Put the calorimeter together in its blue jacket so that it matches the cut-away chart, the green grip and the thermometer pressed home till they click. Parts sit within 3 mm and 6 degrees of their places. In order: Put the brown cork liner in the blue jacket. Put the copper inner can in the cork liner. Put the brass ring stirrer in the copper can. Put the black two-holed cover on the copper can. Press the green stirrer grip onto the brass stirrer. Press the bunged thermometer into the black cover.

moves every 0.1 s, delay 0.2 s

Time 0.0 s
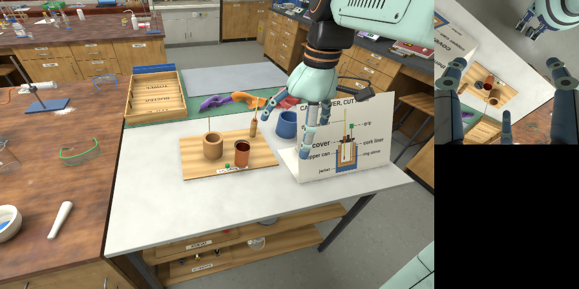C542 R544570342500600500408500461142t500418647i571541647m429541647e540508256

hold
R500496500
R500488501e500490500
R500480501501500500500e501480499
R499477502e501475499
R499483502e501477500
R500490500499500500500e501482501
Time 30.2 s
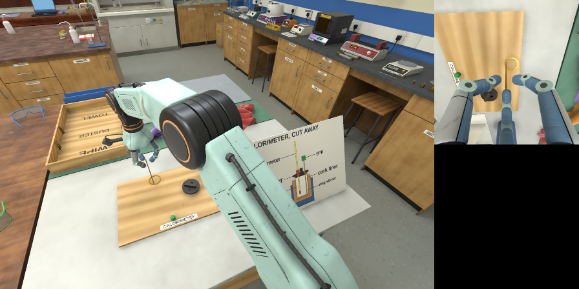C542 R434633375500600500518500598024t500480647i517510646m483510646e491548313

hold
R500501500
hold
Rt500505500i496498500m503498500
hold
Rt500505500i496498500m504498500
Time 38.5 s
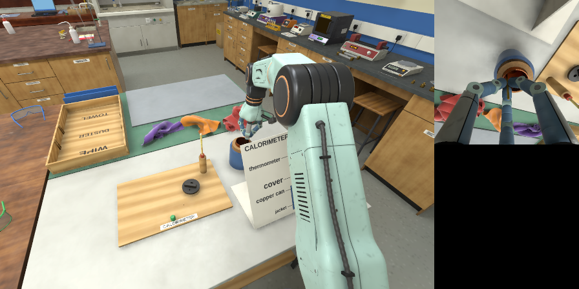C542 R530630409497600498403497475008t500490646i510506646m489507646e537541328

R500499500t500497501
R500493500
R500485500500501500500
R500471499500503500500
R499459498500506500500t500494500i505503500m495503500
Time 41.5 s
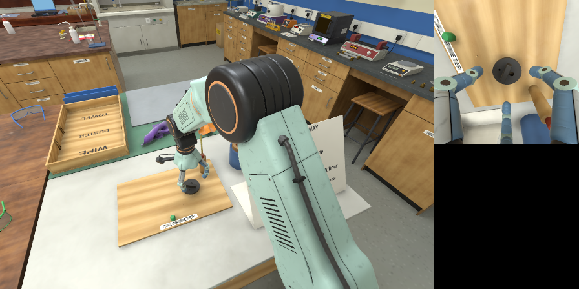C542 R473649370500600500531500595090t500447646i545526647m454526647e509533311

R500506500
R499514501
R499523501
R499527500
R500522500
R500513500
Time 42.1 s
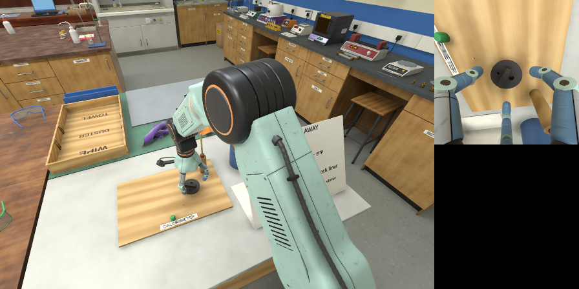C542 R472655370500600500531500595090t500447646i545526647m454526647e508536314

R500506500
R500502500
hold
Rt500506500i496497500m504498500
hold
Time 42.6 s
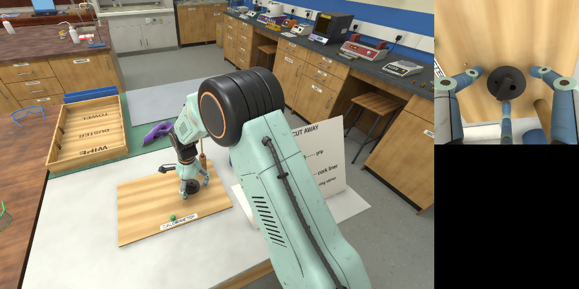C542 R472662370500600500531500595090t500447646i545526647m454526647e506540316

Rt500505500i496497500m504498500
Rt500505500i496498500m504498500
Rt500505500i496498500m504498500
Rt500505500i496498500m504497500
Rt500505500i496498500m504497500
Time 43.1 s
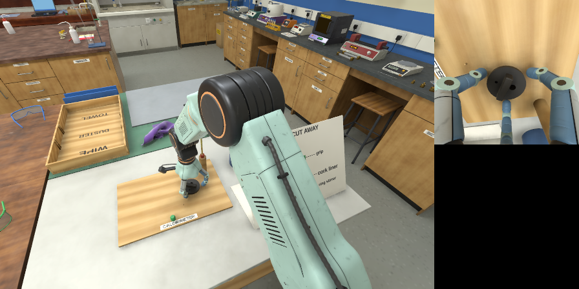C542 R472662370500600500531500595077t500454646i540523647m459524647e506540316

Rt500504500i496498500m504498500
Rt500499500i496498500m504498500
Ri500499500m504498500
Rt500503500i497498500
Rt500508499i491495498m508496498
Rt500512497i485492496m513493496
Rt500512497i485492496m515492496
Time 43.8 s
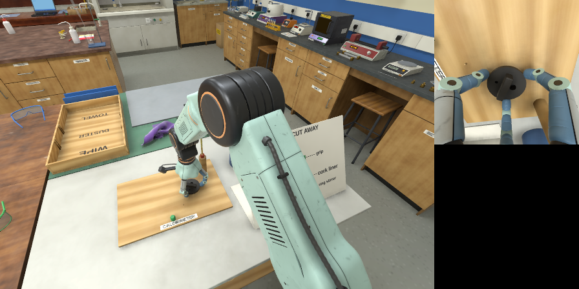C542 R472662370500600500531500595067t500459647i536520647m464520647e506540316

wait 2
R500494500
R500486500500498500500
R500474500500491500500
R500462499500483500500
R501450499500476500500
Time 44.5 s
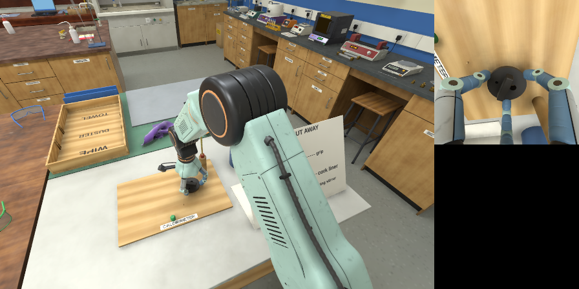C542 R472659370500600500530500595064t500460646i535520646m465520646e507538315

R501443499499471500500
R500441499499470500500
R500442500500470499500
R503442503500469499500
R509446508499470500500
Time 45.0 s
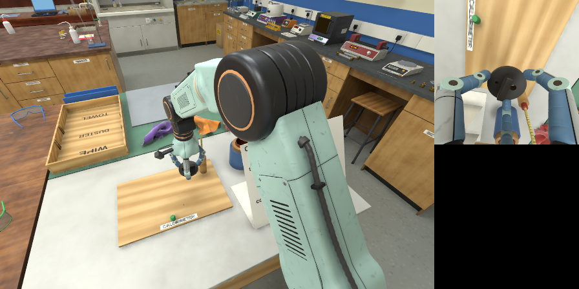C542 R472632370499600500485500599064t500460646i535520646m465520646e513527305

R520453516499470500500
R530462523500469499500
R537475528500469499500
R542488531500469500500
R546501533500470500500
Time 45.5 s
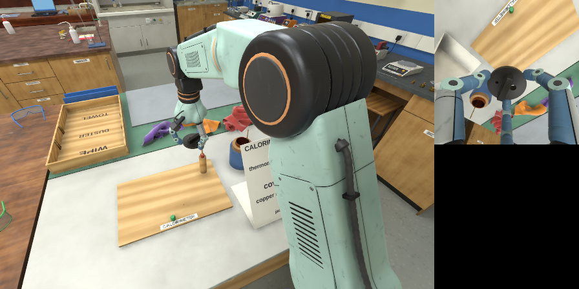C542 R480604376500600500432499574064t500460646i535520646m465520646e520522301

R548510533500470499500
R547515533500470499500
R546515533500470500500
R543514531501471500500
R539514528501474499500
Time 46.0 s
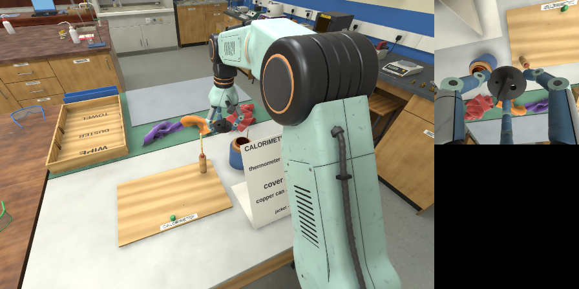C542 R505605393500600499403500525064t500460646i535520646m465520646e527527311

R529515521501478499500
R519516515501482500500
R509514508501489500500
R503511503501495499500
R500506500
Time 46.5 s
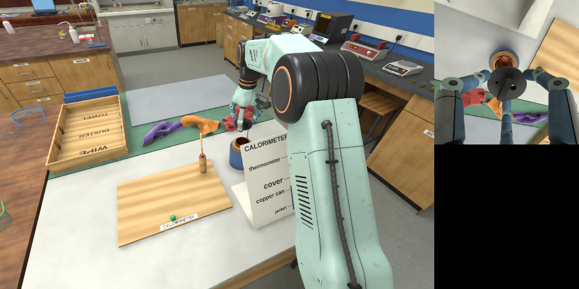C542 R524613406499600500402499479064t500460646i535520646m465520646e534535322

hold
hold
hold
hold
R500501500
R501503500i485493496m514493496
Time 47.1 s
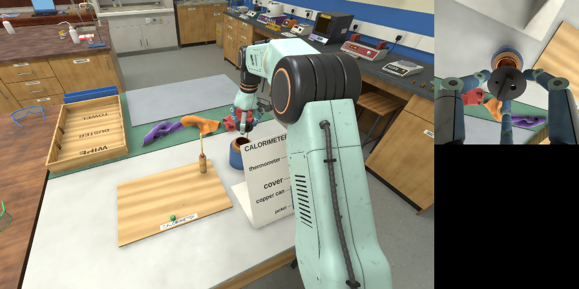C542 R524616407500600500403500475064t500460646i535520646m465520646e534536322

R501505501
R501506501
R500506500
R500505500
R500505500
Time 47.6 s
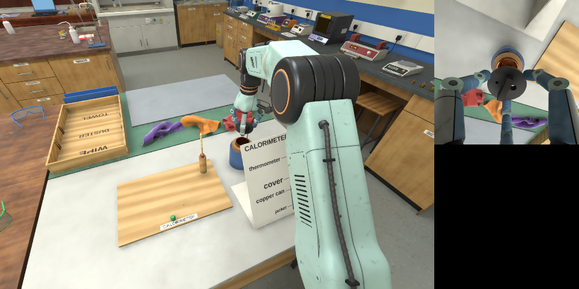C542 R525618407500600500403500475064t500460646i535520646m465520646e534536323

R500506500
R500506500
R500505500
R500505500
R500505501
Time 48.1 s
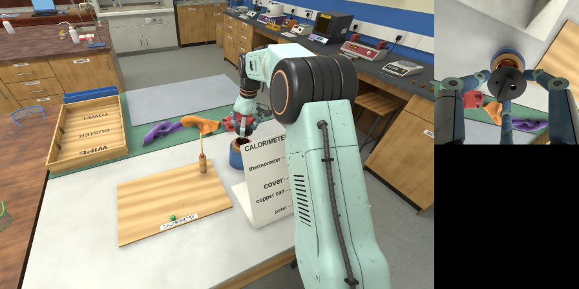C542 R525622407500600500403500475064t500460646i535520646m465520646e534537324

R500505500
R500506500
R499506500
R499505500
R500505500
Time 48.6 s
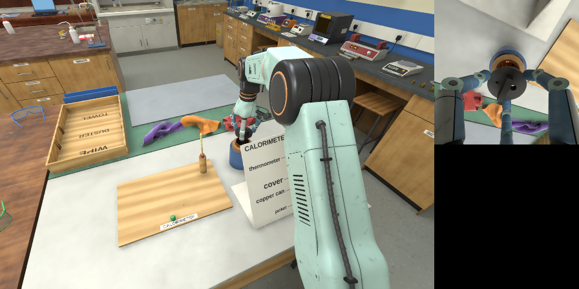C542 R525625408500600500403500475064t500460646i535520646m465520646e534538324

R500506500
R500506500
R500506500m515494496
R500506500
R500505500
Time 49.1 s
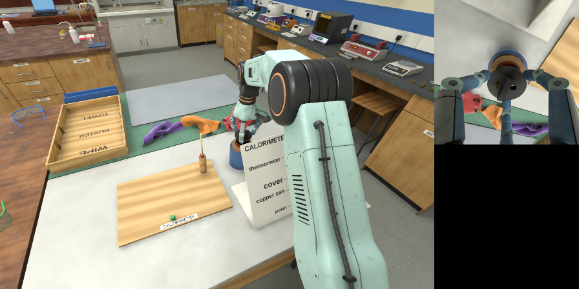C542 R525628408500600500403500475064t500460646i535520646m465520646e534539325

R499505500
R499506500
R500506500
R500505500
R500505500
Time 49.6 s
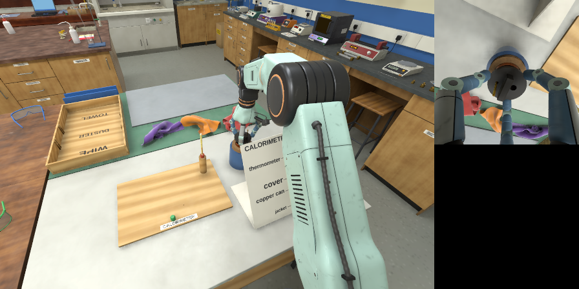C542 R524631408500600500403500475064t500461646i535520646m466521646e533540326

R500505500
R500505500
R500506500
R500506500
hold
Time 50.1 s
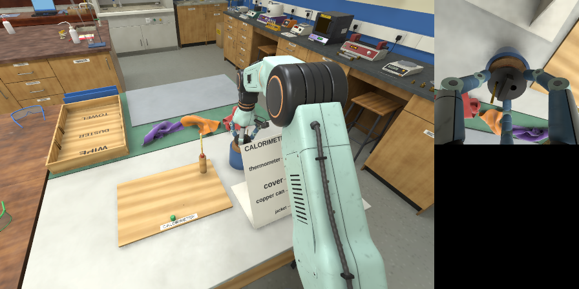C542 R524634408500600500403500475064t500461646i535521646m466521646e533540327

R500500500
hold
hold
R500500500
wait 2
Rt500506499i491496498m509495498
R500499499t500501500i498499500m502499500
Rt500498500i501501500m499501500
Rt500496500i503502500m497502500
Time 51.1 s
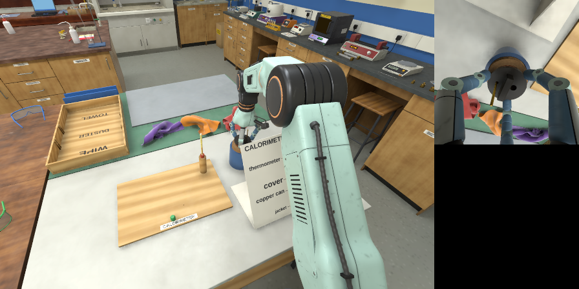C542 R524635408500600500403500475065t500460646i536521646m466521646e533541327

Rt500492500i506504500m493504500
Rt500490500i509505500m490505500
Ri506503500m493503500
hold
R500499500
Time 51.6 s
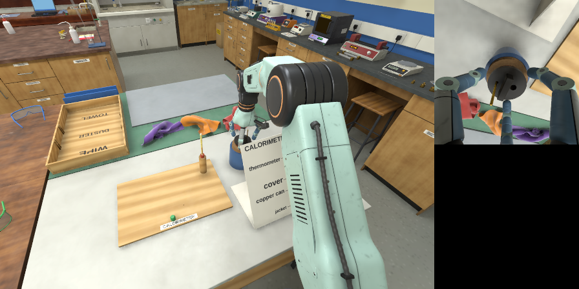C542 R524634407500600500403500475084t500450646i543525647m457525647e533540327

R500493500
R501485500
R501471499
R499459497t500506500i495497500m505497500
R490456488t500512500i489494500m510494500
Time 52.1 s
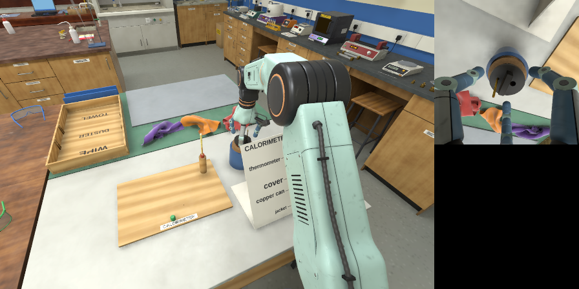C542 R525629407500600500403500475087t500448646i545526646m455526646e533539326

R480460478t500512500m510494500
R469477467t500512500i490494500m510494500
R460494459t500511500i490494500m510494500
R457503454t500511500i490494500m510494500
R457506454t500502500i497498499m503498499
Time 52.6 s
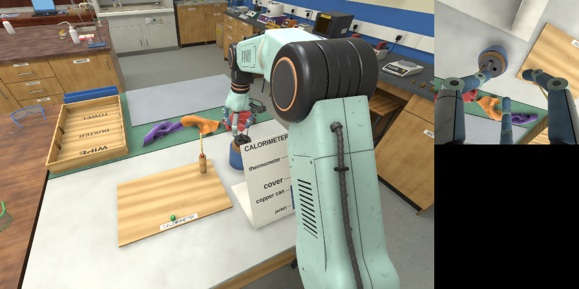C542 R514611396500600501403501475059t500464646i533519647m467519647e531529314

R457509454499500501500t500505499i492496498m508496498
R457511455t500501500i498499500m502499500
R458515455t500506499i494496499m506496499
R459518455t500501501i500500501m500500501
R460520458t500503499i497498499m504498499
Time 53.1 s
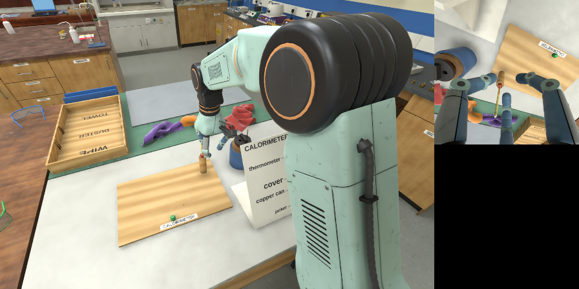C542 R490616371500600501403500475039t500472646i523514646m476514646e524520299

R460523459t500499501i502501501m499501501
R462527458
R465530459
R470536466
R475541476
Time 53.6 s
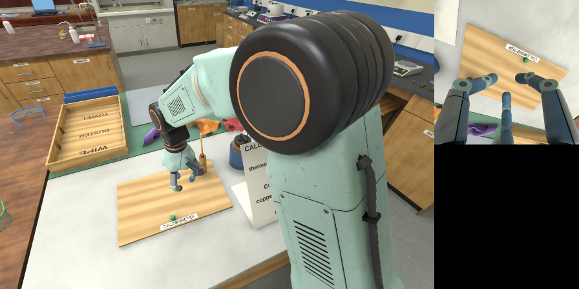C542 R469629347500600501403501475037t500473647i523513646m477513646e516519292

R484539486
R493533493
R499523497
R500513499
R500505500
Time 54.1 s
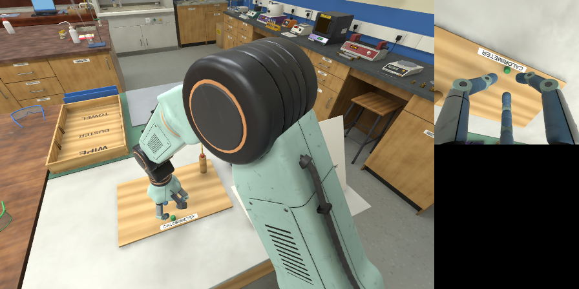C542 R459649337500600500403500475038t500473647i523513646m477513646e505525295

hold
R500500500
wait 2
R500506500
R500513500
R500520500
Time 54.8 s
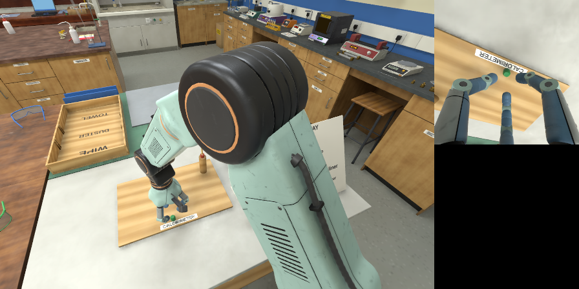C542 R459651337500600500403500475038t500473647i523513646m477513646e504526296

R500523500
R500519499
R500512499
hold
R500501500
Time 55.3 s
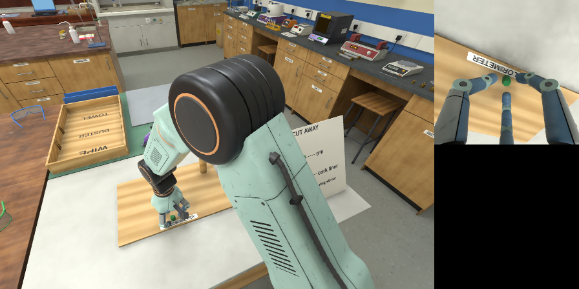C542 R459660337500600500403500475038t500473647i523513646m477513646e500530300

hold
Rt500505500i496498500m504498500
hold
Rt500506500i496498500m504498500
Rt500505500i496498500m504497500
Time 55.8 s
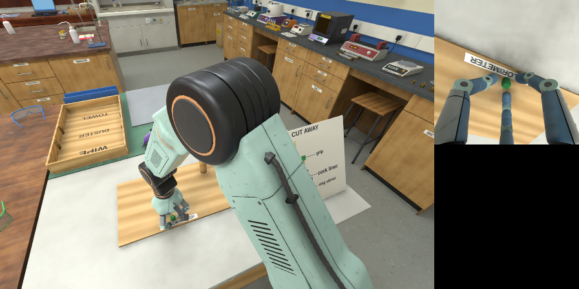C542 R459662337500600500403500475034t500476647i522512647m479512647e499531301

Rt500505500i496498500m504497500
Rt500505500i496498500m504497500
Rt500505500i496497500m504498500
Rt500505500i496497500m505498500
Rt500505500i496497500m505498500
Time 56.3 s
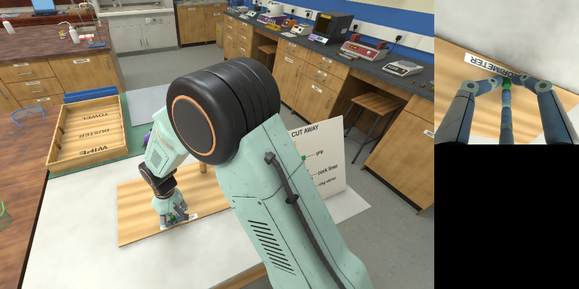C542 R459662337500600500403500475019t500484647i516509647m484509647e499531301

Rt500503499i497499499m503498499
Rt500507496i492495495m508495495
R500501500t500511493i486492491m513492491
Rt500512494i485491491m515491491
Rt500511494m515492491
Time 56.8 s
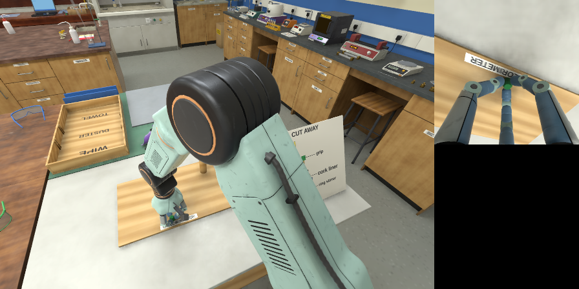C542 R459662337500600500403500475013t500487647i514508646m487507647e499531301

hold
hold
R500494500
R501485501
R504473504
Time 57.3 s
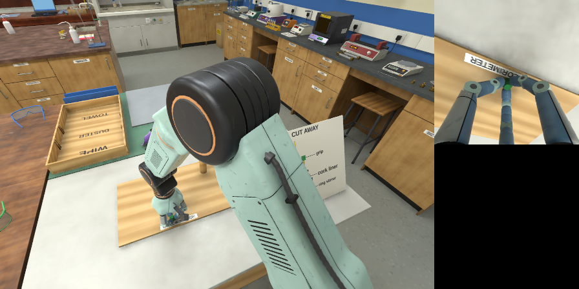C542 R459662337500600500403500475012t500488646i513508646m487507646e499531301

R509464509
R519459519
R528458528
R532458532
R532460532
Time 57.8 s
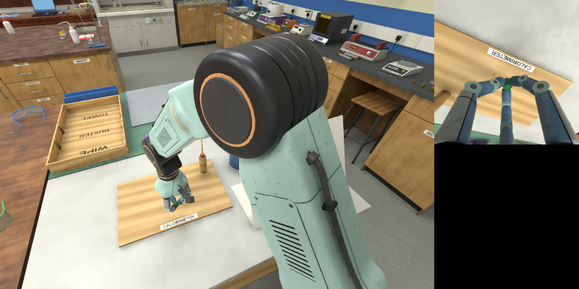C542 R465644343499600500403500475012t500488646i513508646m487507646e508524296

R532461532
R533463533
R535465536
R536468539
R536474541
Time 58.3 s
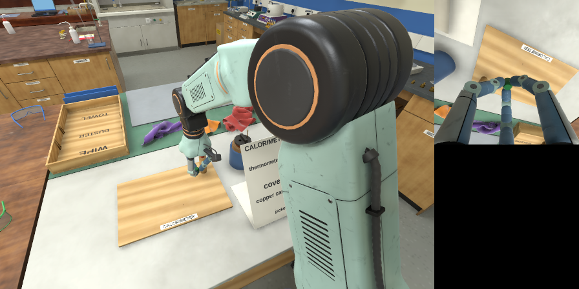C542 R483622361499600500403499475012t500488646i513508646m487507646e521518294

R538478542
R539483543
R540487544
R541492543
R541496543
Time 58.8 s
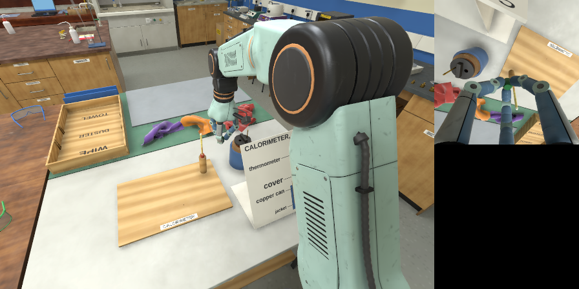C542 R504609384499600500403499475012t500488646i513507646m487507646e528521303

R539500540
R535503536
R527509528
R519514519
R510514510
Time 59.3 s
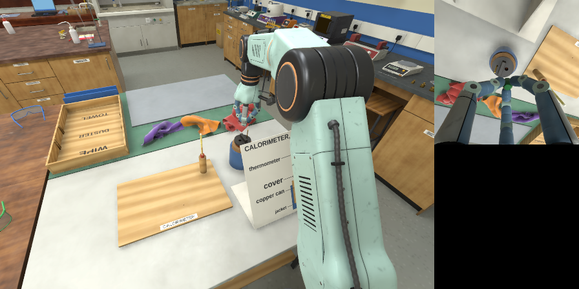C542 R525609405499600500403499475012t500488646i513507646m487507646e534532319

R503511503
R500507500
hold
Rt500510495i486492492m515493492
hold
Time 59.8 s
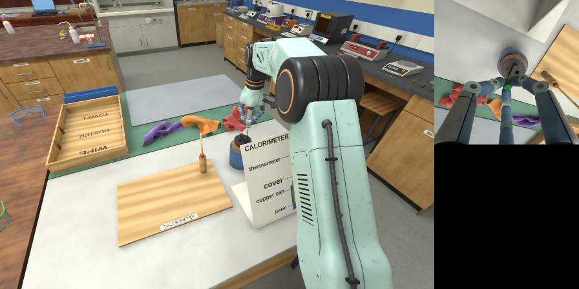C542 R529614409500600500403500475012t500488646i513507646m487507646e536537324

hold
R500501500
R500503500
R500506501
R499506501
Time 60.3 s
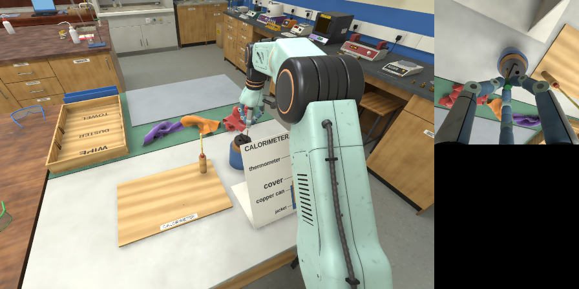C542 R529615409500600500403500475012t500488646i513507646m487507646e536537324

R499506501
R500505501
R500506501
R500506501i485493492m515493491
R500506501
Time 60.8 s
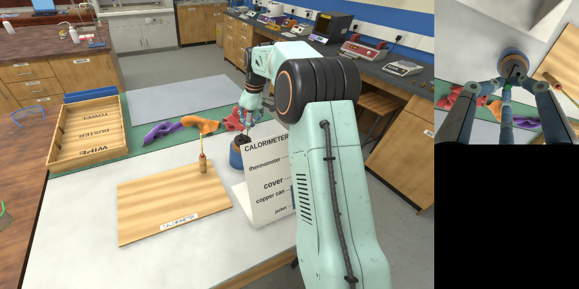C542 R529618410500600500403500475012t500488646i513507646m487507646e536538325

R500505501
R499505500
R499506500
R500506500
R500506500
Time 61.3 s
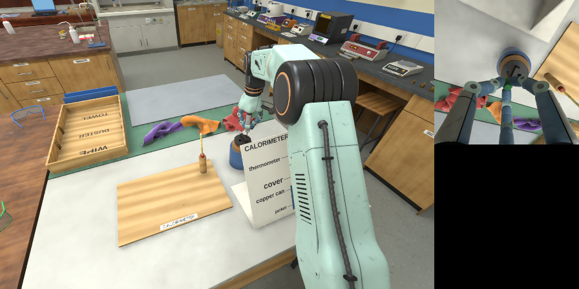C542 R529621410500600500403500475012t500488646i513508646m487507646e536539325

R500500500
hold
hold
hold
hold
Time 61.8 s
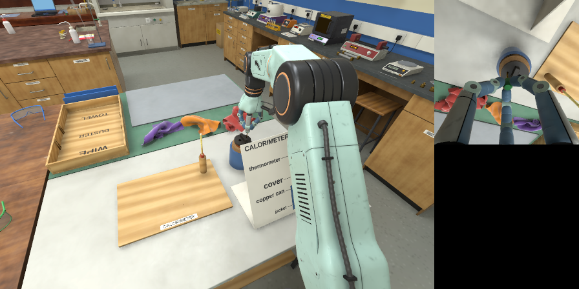C542 R529621410500600500403500475012t500488646i513508646m487507646e536539326

hold
R499499500
R499497499
hold
R500499498
R500501498
hold
R500501500
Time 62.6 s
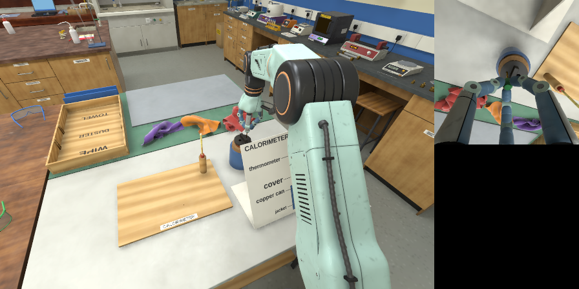C542 R529621409500600500403500475012t500488646i513508646m487507646e536538325

hold
R500500500
hold
Rt500507496i488495494m512495494
Rt500502499i496498498m504498498
R500499500t500499500i501500500m499500500
Rt500497500i503501500m498502500
Rt500495500i504502500m496502500
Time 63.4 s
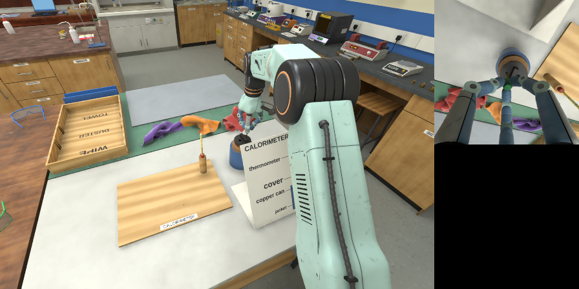C542 R529621409500600500403500475014t500487646i514508646m486508646e536538325

Rt500487500i509506500m491506500
Rt500490500i507504500m493504500
Ri504503500
R500499500
R500493500
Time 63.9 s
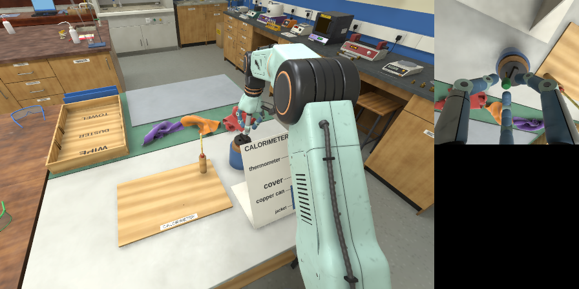C542 R529621409500600500403500475034t500475646i522513646m478512646e536538325

R499485499t500504500i497498500m503498500
R492473497t500502499i497498499m503498499
R482465493t500503500i497498500m503499500
R465470486t500502500i497498499m503498499
R449479480t500506498i492495497m508496497
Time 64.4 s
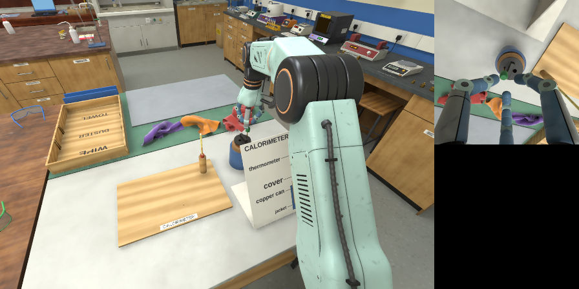C542 R526612408500600500403500475030t500477646i520512646m480511646e535536323

R441486478t500501500i499499500m501499500
R440488478t500504499i494497498m505497498
R445489479t500497502i504502502m496502502
R451493481
R463504485
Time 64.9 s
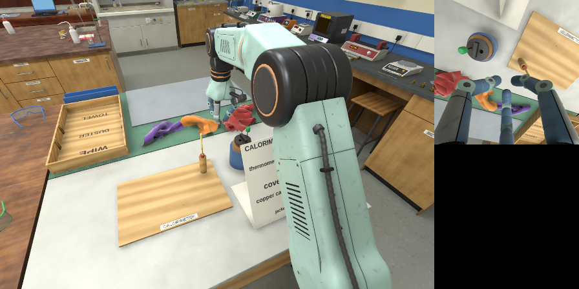C542 R498601397500600501403500475019t500482645i514508644m485509644e525531315

R476514491m498501501
R489515497
R497512499
R500506500
R500502500
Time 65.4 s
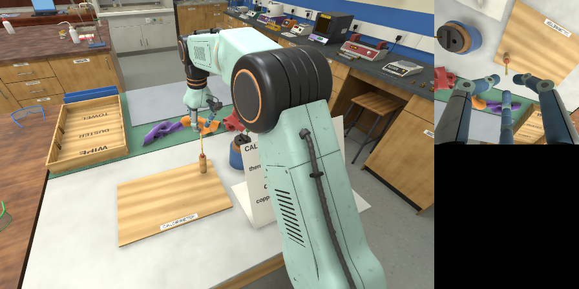C542 R483605392500600500403500475028t500478647i519510646m481511646e518531313

hold
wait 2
R500506500
R500513500
R500521500
R501528500
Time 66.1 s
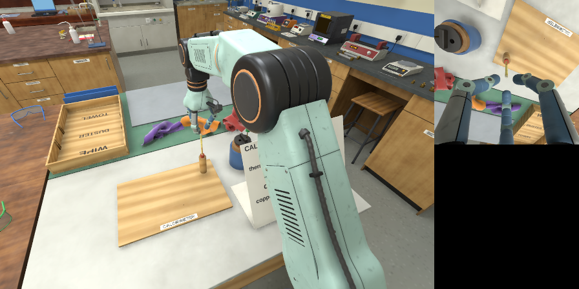C542 R483607392500600500403500475028t500478647i519510646m481511646e518531313

R500530500
R499527500
R499520500
R500512500
R500505500
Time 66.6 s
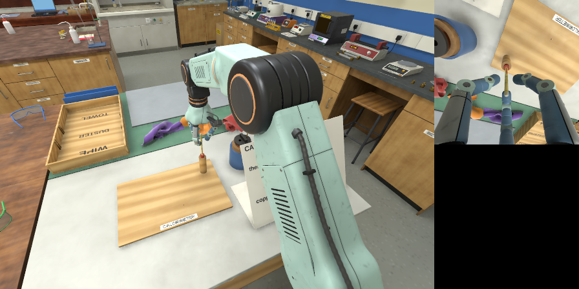C542 R483621392500600500403500475028t500478647i519510646m481511646e517534316

hold
hold
Rt500505500i496498500m504498500
hold
Rt500505500i496498500m504498500
Rt500505500i496498500m504498500
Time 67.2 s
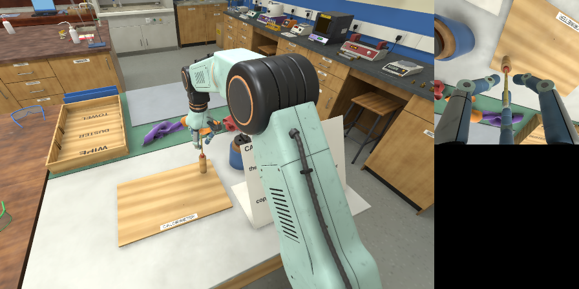C542 R483625392500600500403500475026t500479647i518510646m482511646e516535316

Rt500505500i496498500m504498500
Rt500505500i496498500m504498500
Rt500505500i496498500m504497500
Rt500505500i496498500m504497500
Rt500505500i496498500m504497500
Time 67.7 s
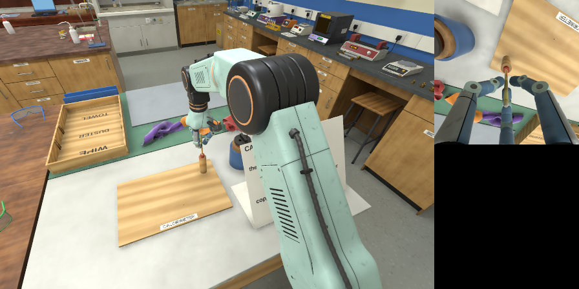C542 R483625392500600500403500475011t500488647i512507647m488507647e516535316

Rt500505500i496497500m505498500
Rt500502498i497498498m503499498
R500501500t500505496i493496495m507496495
Rt500507495i490494493m509494493
Ri491495495m509495495
